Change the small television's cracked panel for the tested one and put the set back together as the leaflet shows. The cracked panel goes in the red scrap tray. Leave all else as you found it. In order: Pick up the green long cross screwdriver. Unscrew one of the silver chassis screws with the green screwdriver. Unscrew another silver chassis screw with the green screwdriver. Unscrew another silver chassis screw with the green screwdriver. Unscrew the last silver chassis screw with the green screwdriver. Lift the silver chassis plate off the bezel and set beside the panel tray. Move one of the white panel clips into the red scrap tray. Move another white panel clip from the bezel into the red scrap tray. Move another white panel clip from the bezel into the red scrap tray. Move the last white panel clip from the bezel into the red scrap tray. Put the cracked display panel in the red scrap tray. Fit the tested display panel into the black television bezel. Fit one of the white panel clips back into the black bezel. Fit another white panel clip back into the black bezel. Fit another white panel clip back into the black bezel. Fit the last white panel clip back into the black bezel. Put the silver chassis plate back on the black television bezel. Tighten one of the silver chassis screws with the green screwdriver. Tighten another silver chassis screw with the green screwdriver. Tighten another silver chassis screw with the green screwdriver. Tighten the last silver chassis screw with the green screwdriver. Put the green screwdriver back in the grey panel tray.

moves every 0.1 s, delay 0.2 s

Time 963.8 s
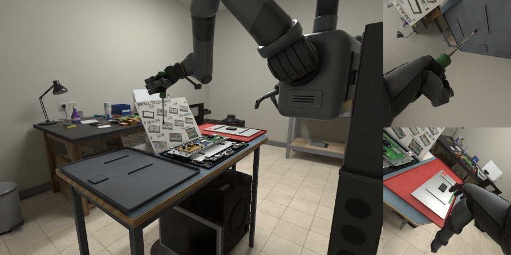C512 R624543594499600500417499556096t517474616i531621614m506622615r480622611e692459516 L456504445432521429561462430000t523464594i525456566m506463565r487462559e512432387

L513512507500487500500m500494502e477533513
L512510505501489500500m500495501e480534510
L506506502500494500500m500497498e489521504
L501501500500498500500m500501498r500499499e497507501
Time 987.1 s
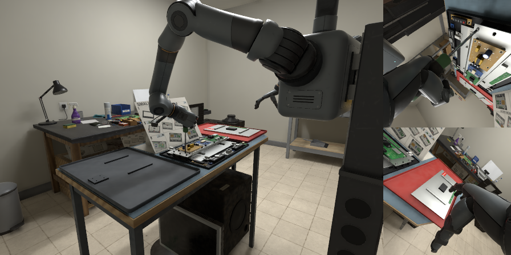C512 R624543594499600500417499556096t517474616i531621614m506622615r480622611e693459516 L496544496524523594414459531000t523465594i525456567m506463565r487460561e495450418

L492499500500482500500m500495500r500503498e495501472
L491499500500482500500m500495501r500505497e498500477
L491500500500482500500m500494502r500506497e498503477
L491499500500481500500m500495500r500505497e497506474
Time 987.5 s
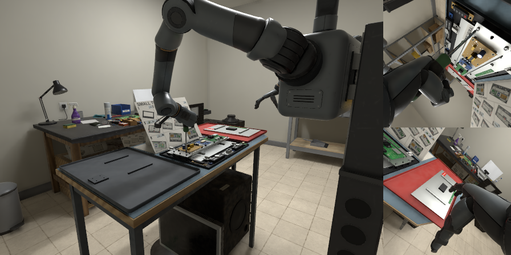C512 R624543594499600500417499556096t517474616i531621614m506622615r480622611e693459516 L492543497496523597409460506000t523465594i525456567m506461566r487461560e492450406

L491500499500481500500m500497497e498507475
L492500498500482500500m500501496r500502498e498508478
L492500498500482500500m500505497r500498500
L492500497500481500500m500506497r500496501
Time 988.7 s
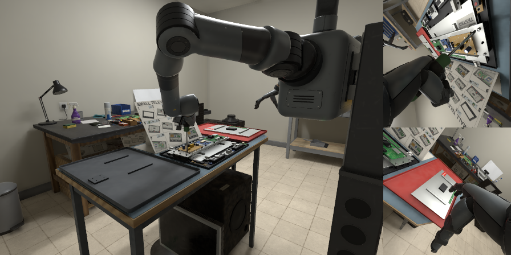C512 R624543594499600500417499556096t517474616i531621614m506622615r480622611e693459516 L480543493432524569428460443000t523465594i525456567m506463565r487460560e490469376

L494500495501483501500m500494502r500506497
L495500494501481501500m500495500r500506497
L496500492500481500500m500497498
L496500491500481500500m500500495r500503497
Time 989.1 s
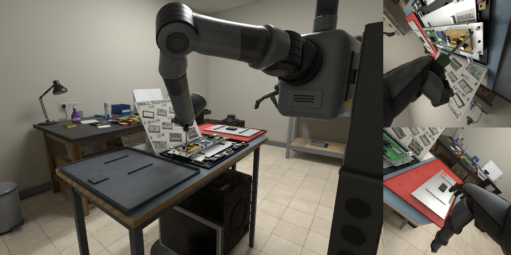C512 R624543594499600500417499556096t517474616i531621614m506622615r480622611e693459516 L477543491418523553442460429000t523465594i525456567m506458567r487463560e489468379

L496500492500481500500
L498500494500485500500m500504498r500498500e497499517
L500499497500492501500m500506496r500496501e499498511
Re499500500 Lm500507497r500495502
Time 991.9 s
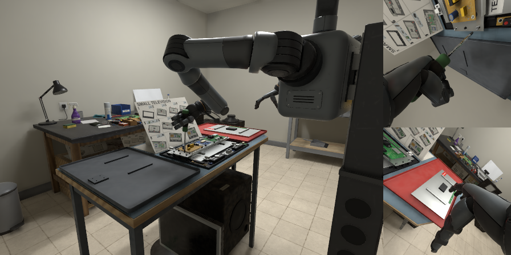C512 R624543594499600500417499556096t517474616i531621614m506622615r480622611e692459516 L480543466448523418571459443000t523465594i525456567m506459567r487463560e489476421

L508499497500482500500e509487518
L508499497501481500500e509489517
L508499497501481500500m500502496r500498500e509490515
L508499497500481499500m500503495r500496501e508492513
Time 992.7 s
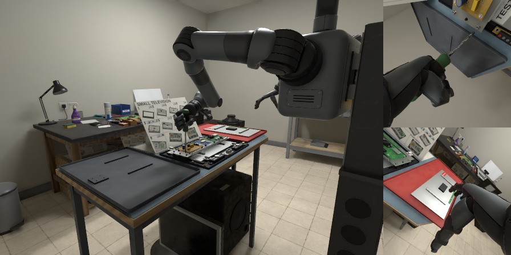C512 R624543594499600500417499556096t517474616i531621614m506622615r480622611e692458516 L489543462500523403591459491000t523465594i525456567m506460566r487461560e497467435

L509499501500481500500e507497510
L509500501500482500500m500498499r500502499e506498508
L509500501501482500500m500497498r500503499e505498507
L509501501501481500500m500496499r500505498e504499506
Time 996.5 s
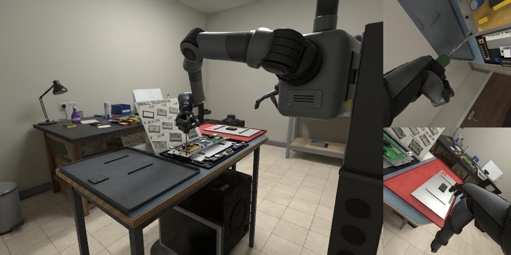C512 R624543594499600500417499556096t517474616i531621614m506622615r480622611e692458516 L501546466560526424577456546000t523465594i525456567m506460566r487464559e502466443

L491501496500519500500
L490501497500519500500e503492501
L490501498499519500500e504491502
L490501498499519500500e503492501
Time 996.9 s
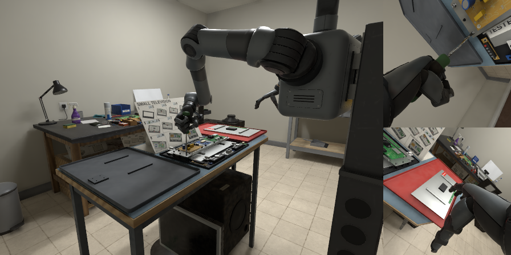C512 R624543594499600500417499556096t517474616i531621614m506622615r480622611e692458516 L497546464536527411587456522000t523465594i525456567m506460566r487464559e503463443

L491501499500519500500
L491502499500519500500
L490502500499520500500
L490501502499520500500
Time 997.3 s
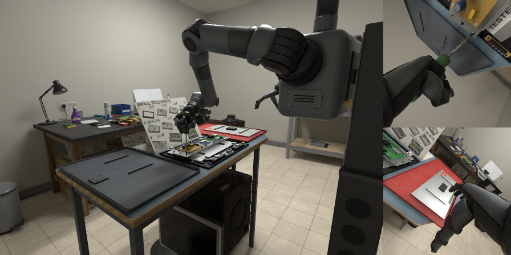C512 R624543594499600500417499556096t517474616i531621614m506622615r480622611e692458516 L492546463509527404589455496000t523465594i525456567m506460566r487464559e504459443

L490501502499519501500
L491501502499519501500
L491502502499519500500
L491502503500519500500m500500497r500498501e503491498
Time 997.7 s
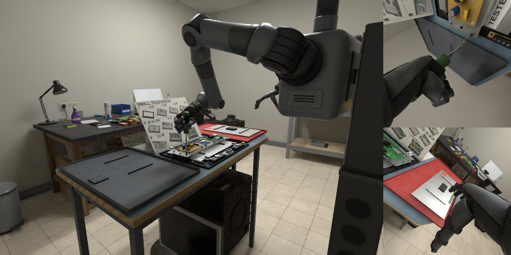C512 R624543594499600500417499556096t517474616i531621614m506622615r480622611e692458516 L486546463481527406585456470000t523465594i525456567m506460566r487464559e504455441

L491502504500519501500m500500496r500496501e502492497
L492501505499519501500m500499494r500495502e494499491
L493501505499519500500m500499493r500495502e486506484
L493501505499519500500m500499492e486507482
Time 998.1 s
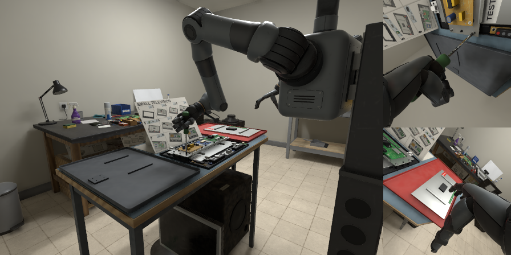C512 R624543594499600500417499556096t517474616i531621614m506622615r480622611e692458516 L482546465454527415572456447000t523465594i525456567m506460567r487462559e504451439

L494501505500519500500r500497501e487506482
L496501506500519500500e486508479
L496501506499518500500e486510478
L497501503499512500500e490507485
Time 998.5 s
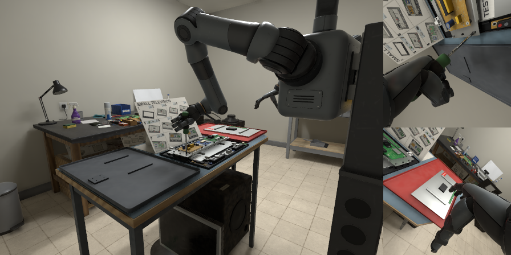C512 R624543594499600500417499556096t517474616i531621614m506622615r480622611e692458516 L478546468432527431555456429000t523465594i525455567m506460566r487461560e499453432

L499501501e496503494
hold
hold
L499501502499506500500e496503493
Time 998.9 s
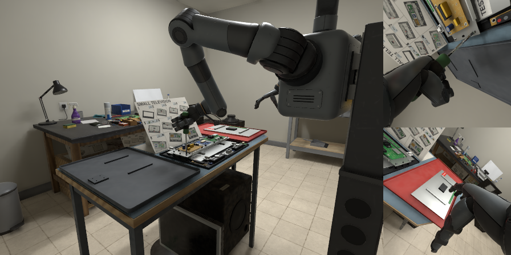C512 R624543594499600500417499556096t517474616i531621614m506622615r480622611e692458516 L476546470423526442545457422000t523465594i525455567m506460566r487461560e495456426

L497501505499512500500e492507485
L496501505499516499500e489510477
L496502506500518499500e488513473
L497502508500519500500e489515471
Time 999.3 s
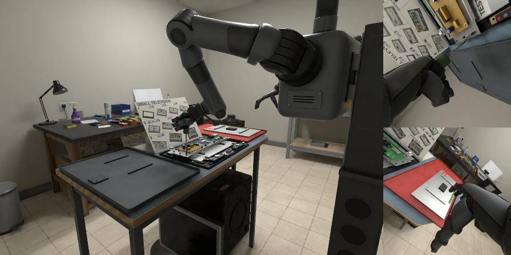C512 R624543594499600500417499556096t517474616i531621614m506622615r480622611e692459516 L475546472417526451535456417000t523465594i525455567m506460566r487461560e493457422

L498503508499520500500e491515469
L499503508499520500500e492515468
L499503507499520501500e494515468
L500503507500520501500e496515468
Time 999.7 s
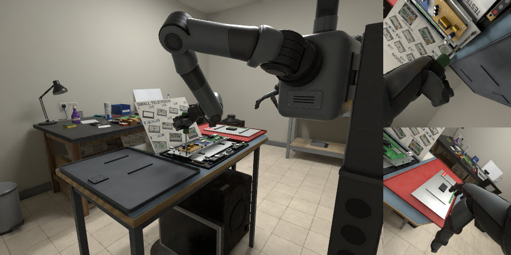C512 R624543594499600500417499556096t517474616i531621614m506622615r480622611e692459516 L474546477407527476510456411000t523465594i525455567m506460566r487461560e488463410

L501503507499519500500e497513468
L501503507499520501500
L501503508500520501500
L502504507499520500500
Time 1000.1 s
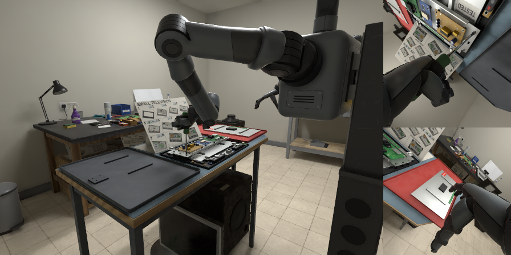C512 R624543594499600500417499556096t517474616i531621614m506622615r480622611e692459516 L474546482404526503485456411000t523465594i525455567m506460566r487461560e487469396

L501504507499520500500
L502504506500520500500
L503504506500519501500
L504504506500519501500
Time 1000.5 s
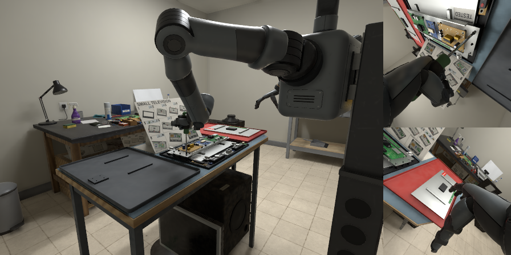C512 R624543594499600500417499556096t517474616i531621614m506622615r480622611e692458516 L475546487409526532459456420000t523465594i525456567m506460566r487461560e487468388

L504504507500520500500
L505504506500520500500
L505504505500519501500e502507489
L504504502500514501500
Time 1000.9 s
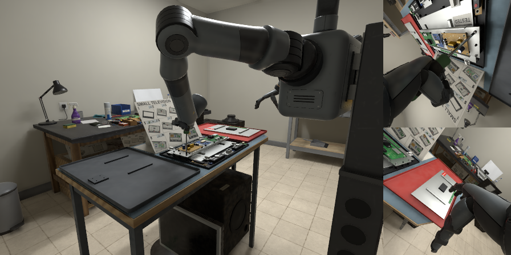C512 R624543594499600500417499556096t517474616i531621614m506622615r480622611e692458516 L478546492422526557438457434000t523465594i525456567m506460566r487461560e489469381

L502504501499509500500
L504503501500508500500e501510493
L502504500500507501500
L499505500500505501500
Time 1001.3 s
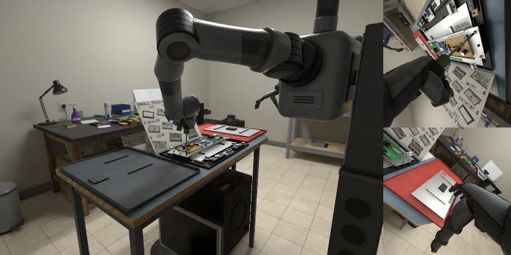C512 R624543594499600500417499556096t517474616i531621614m506622615r480622611e692459516 L481546494434526570427456448000t523465594i525456567m506461566r487461560e490472377

L499505500500506500500e498479516
L500505501500510500500e499468524
L500505501499511500500e500471524
L499505499499507500500m500498499r500503499
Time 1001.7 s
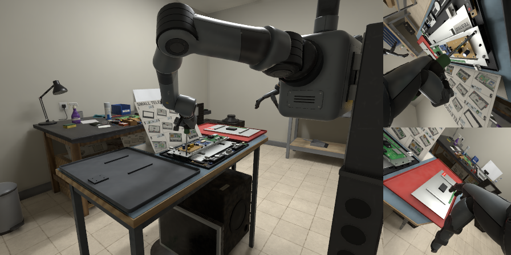C512 R625543594499600500417499556096t517474616i531621614m506622615r480622611e692459516 L482546495441525577422456455000t523465594i525456567m506461566r487461560e489469379

Lm500497498r500505498
Lr500506497
Lm500497497r500505496
L499503500501501501500m500498496
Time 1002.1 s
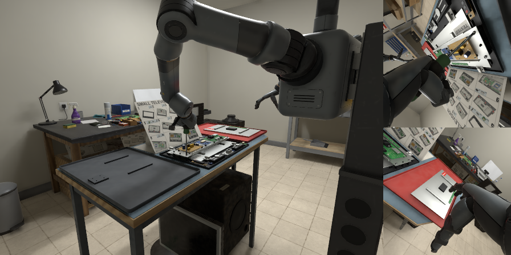C512 R625543594499600500417499556096t517474616i531621614m506622615r480622611e692458516 L483546496448527581418456463000t523465594i525456567m506460566r487463560e490459386

L502503501502508500500m500498495r500500498
L504502502502515500500
L505502501501518500500
L506502501501519500500
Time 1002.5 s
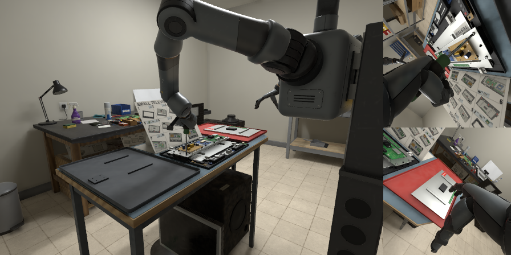C512 R624543594499600500417499556096t517474616i531621614m506622615r480622611e692458516 L484547496455527585416456470000t523465594i525456567m506460566r487465558e490457389

L507502501501519500500
L508503501501518500500
L509503500502519500500
L509503500501519500500
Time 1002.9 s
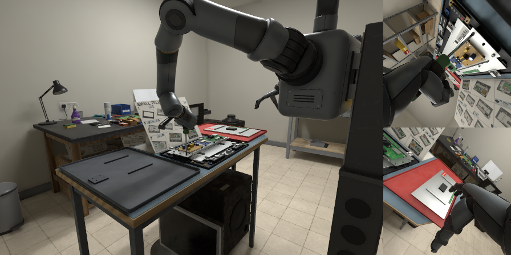C512 R624543594499600500417499556096t517474616i531621614m506622615r480622611e692458516 L489547497481527594410456495000t523465594i525456567m506460566r487464558e491452398

L508503499501519500500
L507503498501519500500
L507503498501519500500
L507503498502519499500
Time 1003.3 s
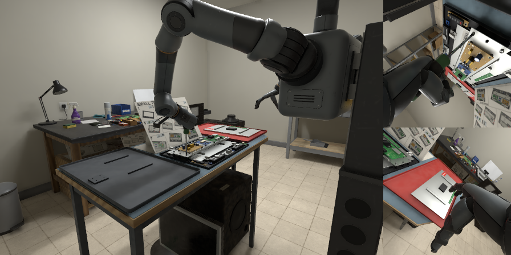C512 R624543594499600500417499556096t517474616i531621614m506622615r480622611e692458516 L494547497509527596413455520000t523465594i525456567m506460566r487464558e491452405

L507503497502519499500
L507503496501519499500
L507503496501519499500
L507503495502519499500
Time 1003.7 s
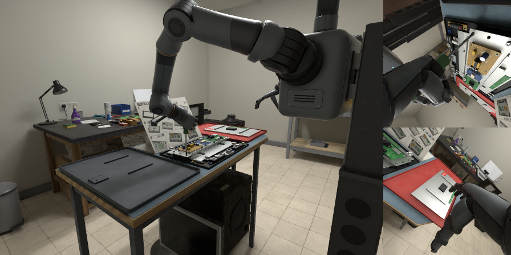C512 R624543594499600500417499556096t517474616i531621614m506622615r480622611e692458516 L498547495535527589422456544000t523465594i525456567m506460566r487464558e492454413

L506503494502519499500
L506503493501519499500
L506502493501519499500
L505502493501519498500
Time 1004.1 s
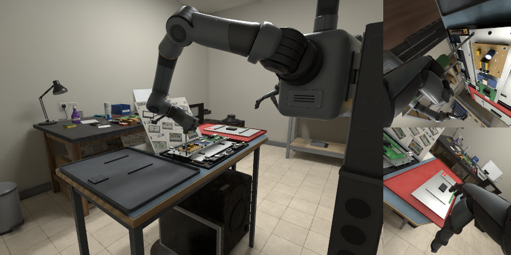C512 R624543594499600500417499556096t517474616i531621614m506622615r480622611e692458516 L502547493559528576438455564000t523465594i525456567m506460566r487465558e493456421

L504502493501518498500
L504503493501517498500
L502503495501511498500
hold
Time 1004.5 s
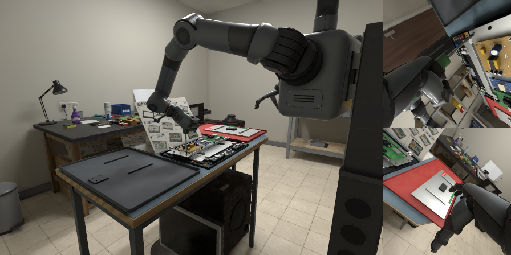C512 R624543594499600500417499556096t517474616i531621614m506622615r480622611e692458516 L506547489577528557458455579000t523465594i525456567m506460566r487464558e498457432

L500503499501501498500
hold
L499502500
L500500500500499498500
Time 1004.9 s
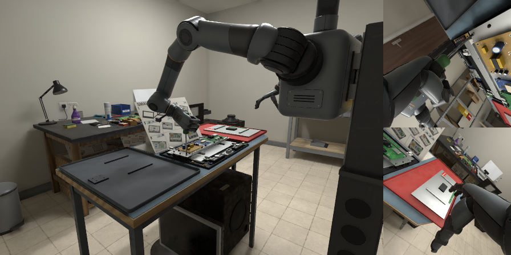C512 R624543594499600500417499556096t517474616i531621614m506622615r480622611e692458516 L506547488581528551464455582000t523465594i525456567m506460566r487464558e500458436

L500498500500498498500
L499496501501497498500
L499494502501496499500
L498495503500490499500
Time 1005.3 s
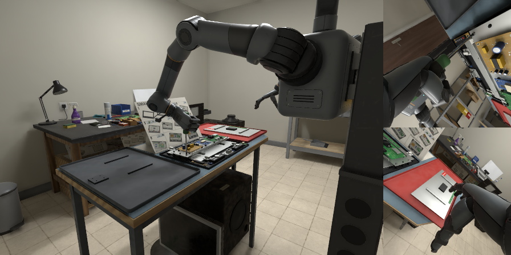C512 R624543594499600499417499556096t517474616i531621614m506622615r480622611e692458516 L506546488581527553462456581000t523465594i525456567m506460566r487464558e500457436

L496496505500484500500
L494498507500482500500
L494500507500481500500
L493501506500481500500
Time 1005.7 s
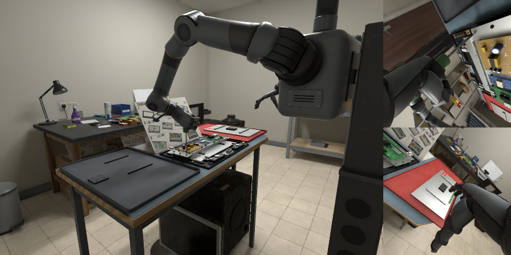C512 R624543594499600500417499556096t517474616i531621614m506622615r480622611e692458516 L504544490570526566448455573000t523465594i525456567m506460566r487464558e498455432

L493500506500481500500
L493500506500481500500e496493482
L493499506500481500500e496493480
L493498504500481500500e496492479
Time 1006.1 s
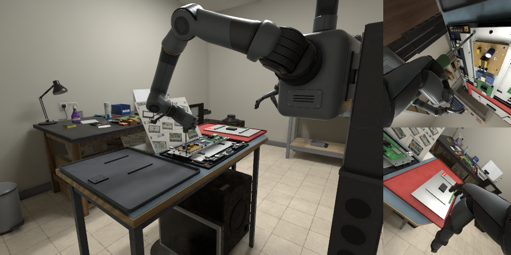C512 R624543594499600500417499556096t517474616i531621614m506622615r480622611e692458516 L500545494548526584429456555000t523465594i525456567m506460566r487464558e497451426

L492499502500481500500e497492479
L491500501499481500500e497494479
L491500502499481500500e497495479
L492499502500481500500e496498476
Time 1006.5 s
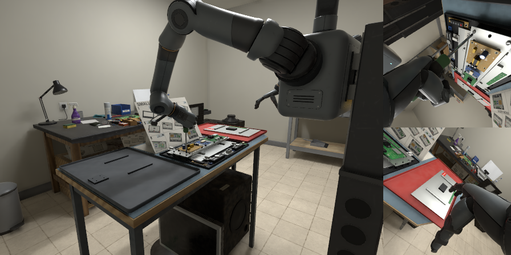C512 R624543594499600500417499556096t517474616i531621614m506622615r480622611e692458516 L496545496522526594416456532000t523465594i525456567m506460566r487464558e495449417

L492500501500481500500e496500476
L492500500500481500500e497501476
L493500500500481500500e496504474
L493500499499481500500e497505474
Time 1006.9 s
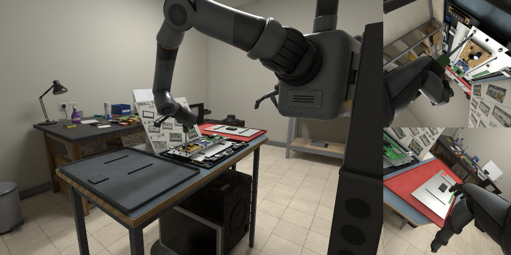C512 R624543594499600500417499556096t517474616i531621614m506622615r480622611e692458516 L491545497494526596410456506000t523465594i525456567m506460566r487464558e493448407

L492499498499481500500e498505478
L492499497500481500500e499505481
L492499497500482500500e498510479
L493500497500482500500e496519473
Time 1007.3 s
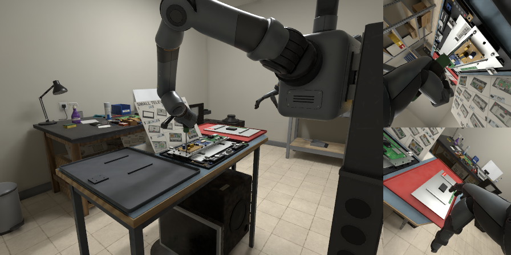C512 R624543594499600500417499556096t517474616i531621614m506622615r480622611e692458516 L486544496467526591412456480000t523465594i525456567m506460566r487464558e492450397

L494500496500482500500e495527468
L494500495500485500500e497529471
L496500496501489500500e498527477
L498499498501491500500e499524483
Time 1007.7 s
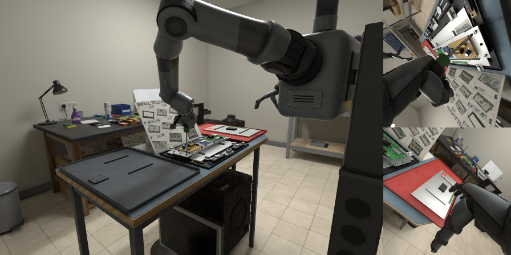C512 R624543594499600500417499556096t517474616i531621614m506622615r480622611e692458516 L482544494443527578421456458000t523465594i525456567m506460566r487464558e490458386

L497499499501491500500e500517488
L496500498501488500500e500504500
L493500496500484501500e499492510
L492500494500482501500m500500498r500497502e498492512
